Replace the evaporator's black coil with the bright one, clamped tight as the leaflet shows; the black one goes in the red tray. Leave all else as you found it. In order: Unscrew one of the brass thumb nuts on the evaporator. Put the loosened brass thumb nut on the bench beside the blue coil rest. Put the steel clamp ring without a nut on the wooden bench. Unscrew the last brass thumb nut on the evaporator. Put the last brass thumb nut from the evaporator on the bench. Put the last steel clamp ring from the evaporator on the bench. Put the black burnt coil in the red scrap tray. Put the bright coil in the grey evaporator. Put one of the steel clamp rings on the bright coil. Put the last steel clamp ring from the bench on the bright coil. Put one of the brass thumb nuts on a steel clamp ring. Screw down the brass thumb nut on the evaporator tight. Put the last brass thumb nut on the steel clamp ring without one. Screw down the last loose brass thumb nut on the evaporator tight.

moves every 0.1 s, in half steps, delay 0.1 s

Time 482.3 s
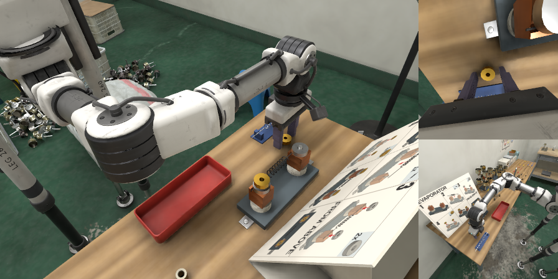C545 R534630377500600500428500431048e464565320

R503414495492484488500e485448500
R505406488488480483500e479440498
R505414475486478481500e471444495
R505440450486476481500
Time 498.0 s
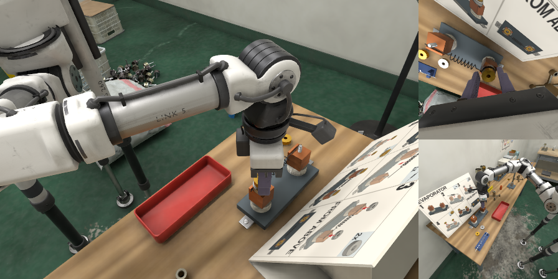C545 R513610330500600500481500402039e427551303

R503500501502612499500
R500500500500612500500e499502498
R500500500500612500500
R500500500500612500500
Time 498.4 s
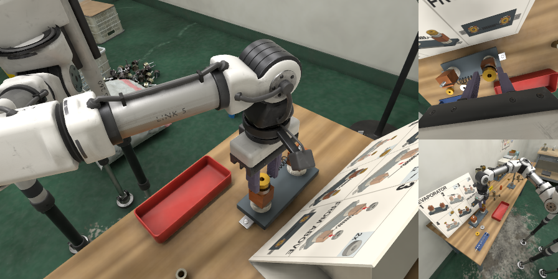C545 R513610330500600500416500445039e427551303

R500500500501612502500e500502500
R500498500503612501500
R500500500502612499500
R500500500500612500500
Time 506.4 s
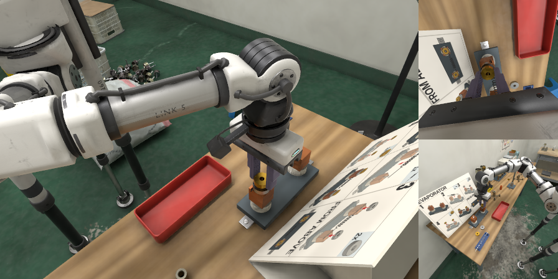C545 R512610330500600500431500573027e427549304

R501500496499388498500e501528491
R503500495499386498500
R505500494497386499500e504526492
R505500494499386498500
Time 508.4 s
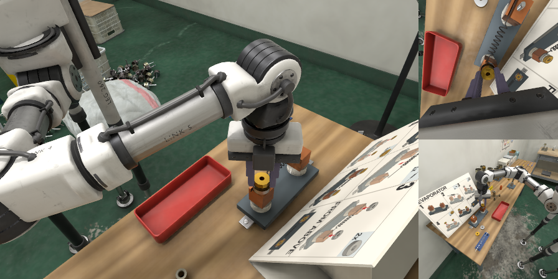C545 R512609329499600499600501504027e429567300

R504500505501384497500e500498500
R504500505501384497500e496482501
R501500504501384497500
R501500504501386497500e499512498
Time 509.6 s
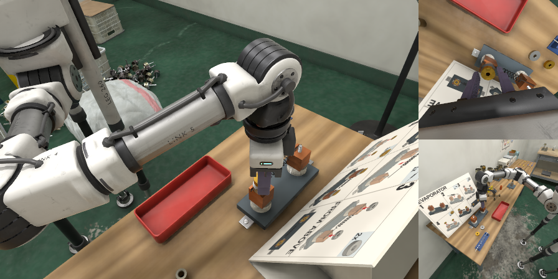C545 R513609330500600500521500598039e430568300

R501500502502612499500
R500498500501612502500e497478503
R500500500501612502500
R500500500501612502500e497478503
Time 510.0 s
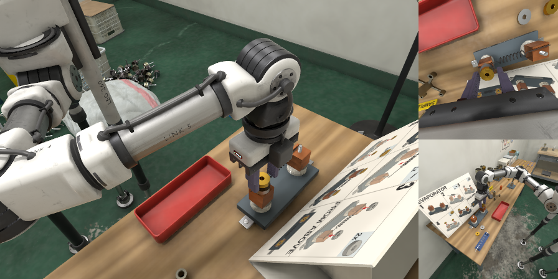C545 R513609330500600500585500553039e429564300

R500500500500612500500
R500498500500612500500e495476504
R500502500502612499500
R500500500503612501500e495474506
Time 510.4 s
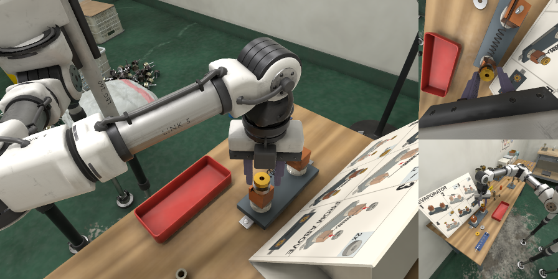C545 R513609330500600500597500475039e428560301

R500500500501612502500
R500498500501612502500e496470508
R500500500500612500500
R500500500500612500500e494468508
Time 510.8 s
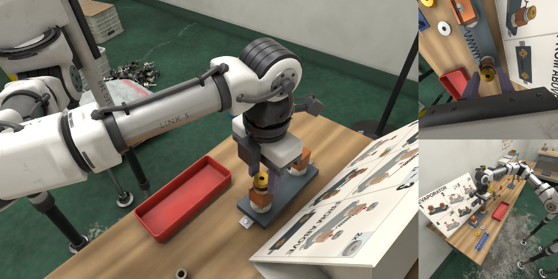C545 R513609330500600500550500413039e427555302

R500500500500612500500
R500498500502612499500e497500499
R500500500502612499500
R500502500502612499500
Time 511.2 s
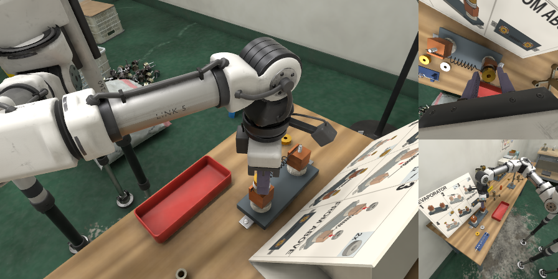C545 R513609330500600500472500404039e427551303

R500500500501612502500e502502499
R500500500501612502500
R500500500500612500500
R500500500500612500500e497504499
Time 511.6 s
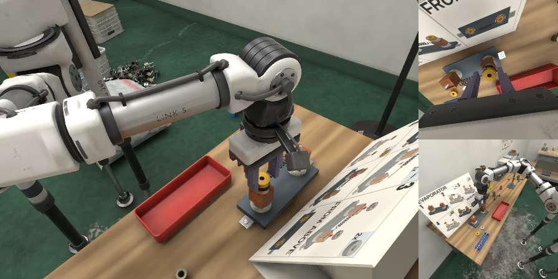C545 R513609330500600500407500462039e427550303

R500498500502612499500
R500500500502612499500
R500500500501612502500e497470509
R501500502501604502479
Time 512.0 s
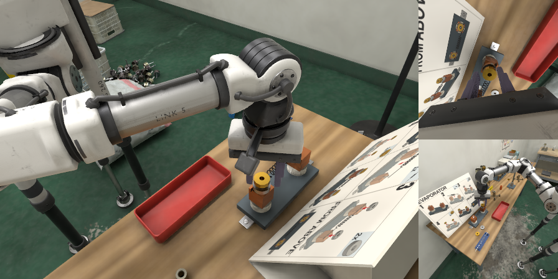C545 R513609330500600500405500531039e427550303

R501500502500568500500
hold
hold
R501500497
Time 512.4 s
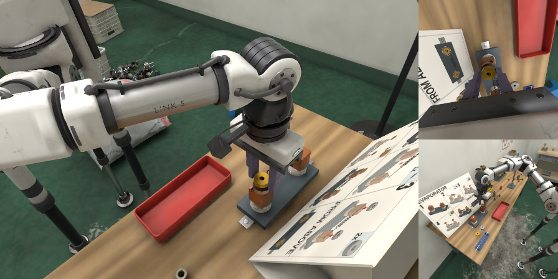C545 R512609330500600500431500573029e426546305

hold
hold
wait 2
R501500497500454500500e499510496
R501500497499410498500
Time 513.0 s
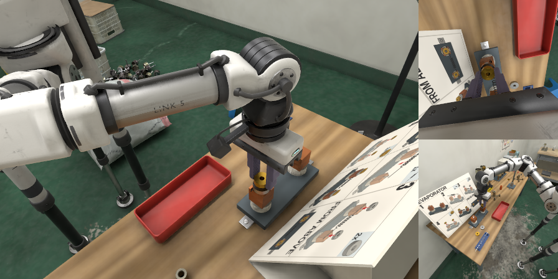C545 R512609330500600500424500565027e426547305

R503500497499388498500e501530489
R503500495499386498500
R505500494499386498500e503528491
R505500494499386498500
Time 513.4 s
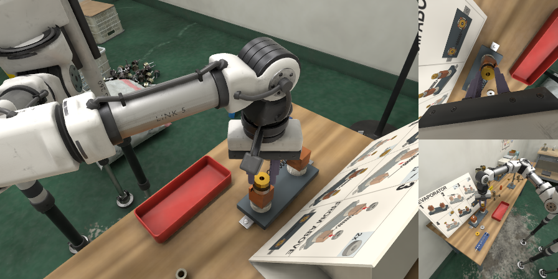C545 R512609331499600500400499501027e427552303

R505500494499386498500e502526493
R506500494499386496500
R507500496499386496500e505528494
R509500495499386496500e503522495
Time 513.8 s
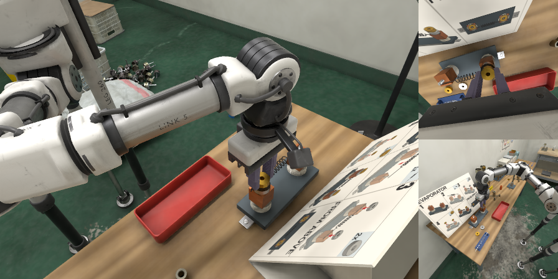C545 R512609330499600500437499423027e428559301

R509500495501386496500e505522496
R510500497501386496500e505524496
R510500497501386496500e505524496
R510500499501384496500e503520497
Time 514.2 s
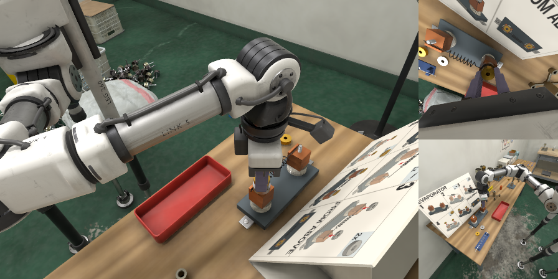C545 R511609330498600500501500400027e428562301

R510500499501384496500e503522497
R508500499501386496500e506522498
R509500501501386496500e506522498
R509500501501386496500e501520497
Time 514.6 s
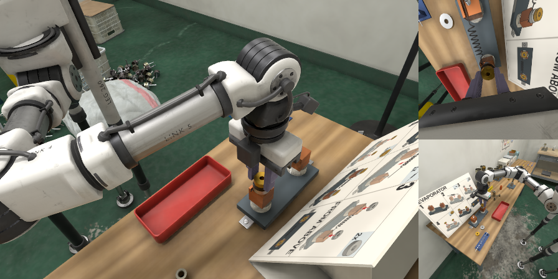C545 R512609330498600499579501439027e429566300

R508500504501384497500e500500500
R508500504501384497500e501488502
R506500505501384497500e500498500
R505500503501386497500e502508499
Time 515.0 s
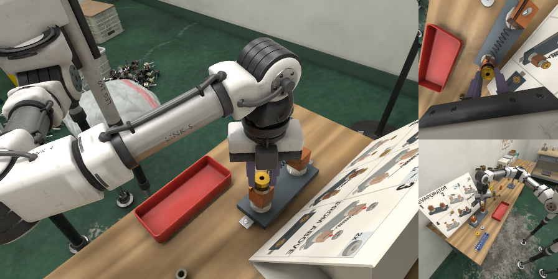C545 R512609329499600499599501515027e429566300

R503500503501386497500
R503500503501384497500e500500500
R503500503502384499500e496486501
R501500504502386499500
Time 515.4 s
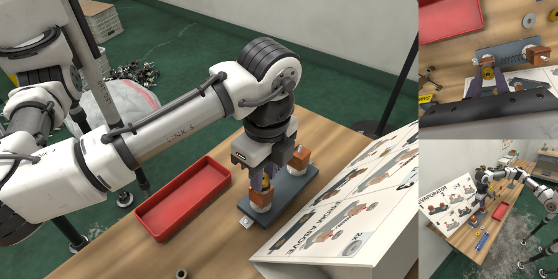C545 R513609330499600499565501576027e430567300

R501500502502386499500e499512498
R501500502502394499514
R500500500502432499512
R500500500502482499500
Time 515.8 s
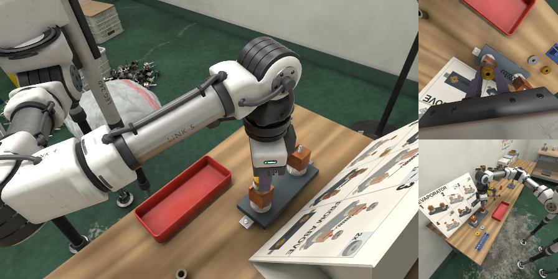C545 R513609330500600499495501600027e430567300

R500500500502542499500e498490501
R500500500502586499500
R500500500502608499500e496484501
R500500500500612500500e494480502
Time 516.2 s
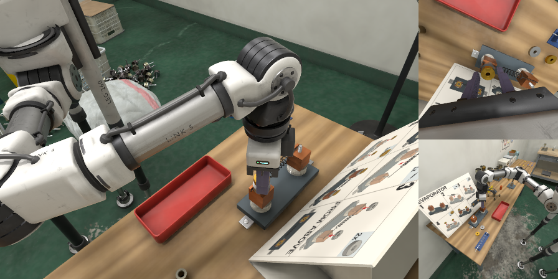C545 R513609330500600500539500592039e429566300

R500500500501612502500
R500498500503612501500e497480503
R500500500502612499500
R500500500500612500500e495476504
